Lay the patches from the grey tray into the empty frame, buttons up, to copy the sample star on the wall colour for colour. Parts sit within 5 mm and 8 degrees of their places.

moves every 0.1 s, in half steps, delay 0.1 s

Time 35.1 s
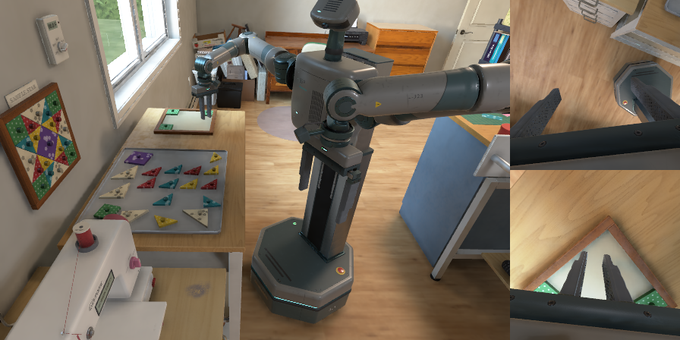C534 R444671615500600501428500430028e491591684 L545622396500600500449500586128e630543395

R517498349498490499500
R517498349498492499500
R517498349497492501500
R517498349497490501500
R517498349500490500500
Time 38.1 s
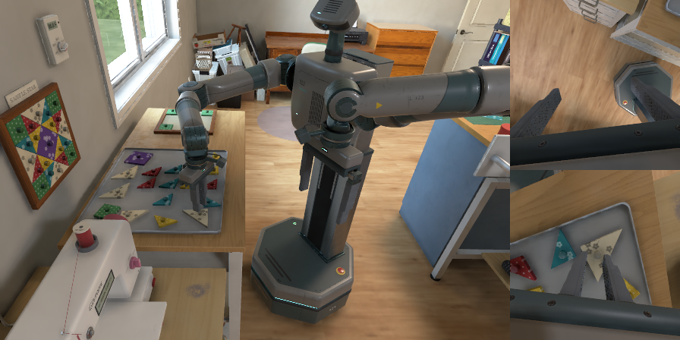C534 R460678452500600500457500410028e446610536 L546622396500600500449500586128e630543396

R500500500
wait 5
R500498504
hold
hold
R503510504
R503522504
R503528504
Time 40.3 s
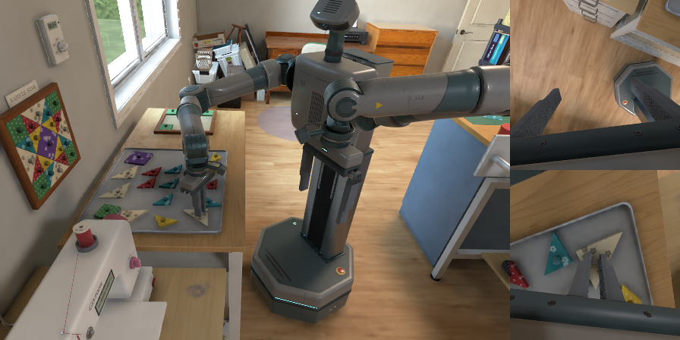C534 R460684452500600500457500410014e446613536 L546622396500600500449500586128e630543396

R501492503
R501482503
R500466504
R499452506
R495444518500502500500
R491444534500504500500
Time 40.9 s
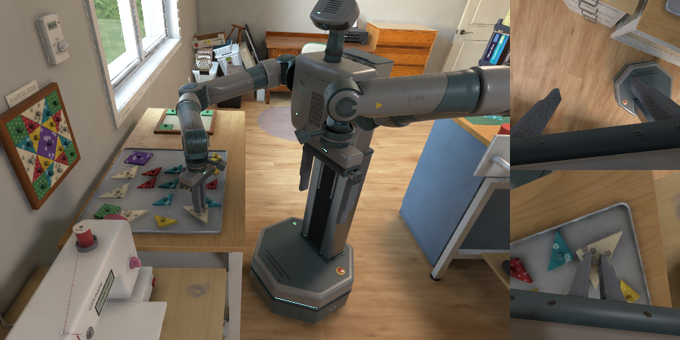C534 R460678452500600500456500410014e445610536 L546622396500600500449500586128e630543396

R482452557500508500500
R472462583500510500500
R464474606501514498500
R457486623501516498500
R453492634501518498500
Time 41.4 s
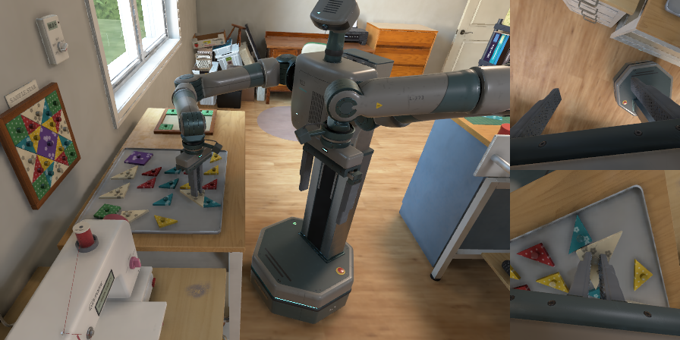C534 R454671468499600500450499413014e438606552 L546622396500600500449500586128e630543396

R449498641501518498500
R450498644501518498500
R449498646503518499500
R450498644502518501500
R450500644502518501500
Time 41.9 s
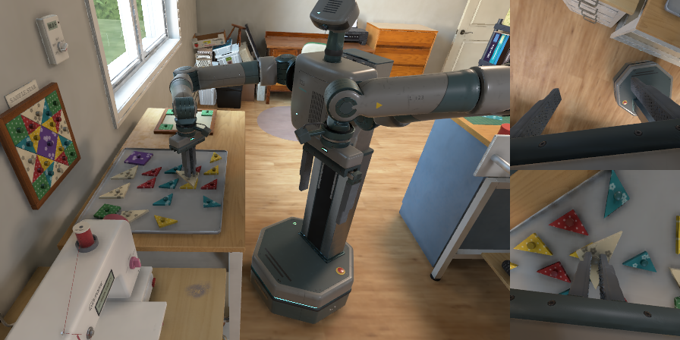C534 R444670496500600500440500420014e432606580 L546622396500600500449500586128e630544396

R450500644500518500500
R448500643501520498500
R448498643501520498500
R448498643501518498500
R450498644502518501500
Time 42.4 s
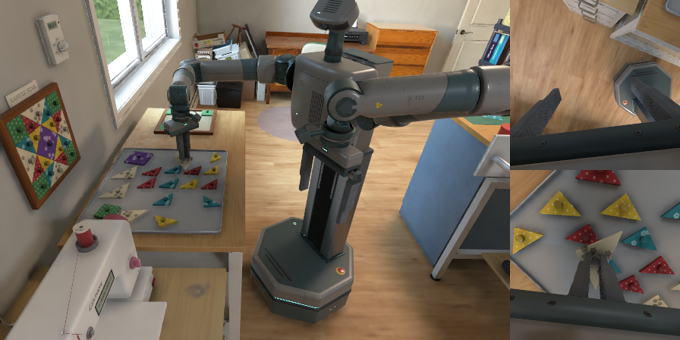C534 R433671524500600500430500429014e434606609 L546622396500600500449500586128e630544395

R450500644502518501500e537488631
R451500642502518501500e542482626
R449498641500518500500
R449498641500518500500
R450496639500520500500
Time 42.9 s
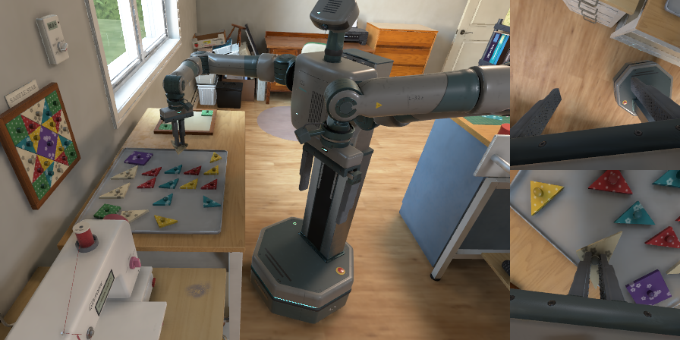C534 R422671552500600500421500438014e443603635 L546622396500600500449500586128e630544396

R450498639502520501500
R450498639502520501500
R449498641502518501500
R449500641500518500500
R451500642500518500500
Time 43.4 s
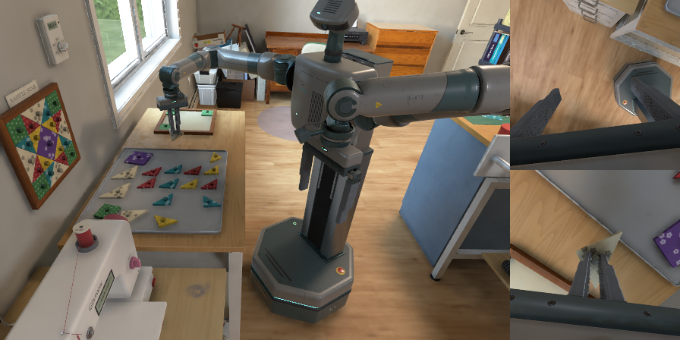C534 R412671580500600500414500449014e454601654 L545622396500600500449500586128e630544396

R451500642500518500500
R449498641502518501500
R449498641502518501500
R450500639502520501500
R450502639502520501500
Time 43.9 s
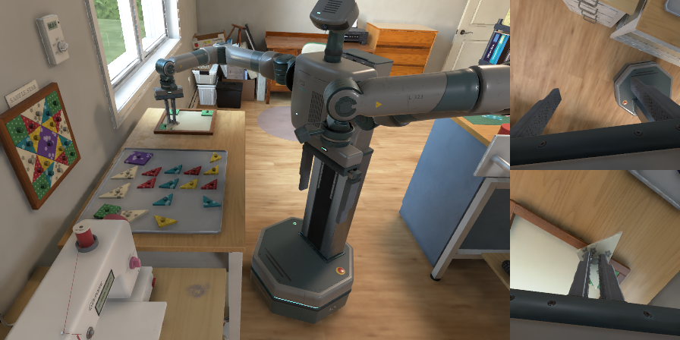C534 R401671608501600500408500461014e464599665 L545622396500600500449500586128e630544396

R452506636502518501500
R454510628501516503500
R461514611501514503500
R467516592501512503500e505494507
R476516569502510501500
